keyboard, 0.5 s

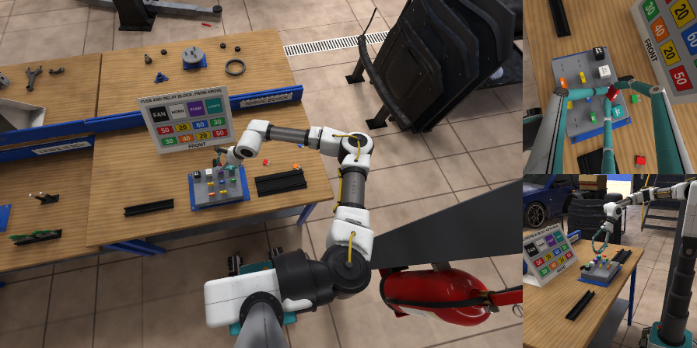R -190 1003 487, -50 86 12, 52 18 84, 20, tips 0 -11 196, 19 5 198, -18 4 198. Base. Camera 1137, 0 91 41, 100 0 0

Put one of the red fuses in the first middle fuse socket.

> a54 f9 s45 i26 q16 l19 x15
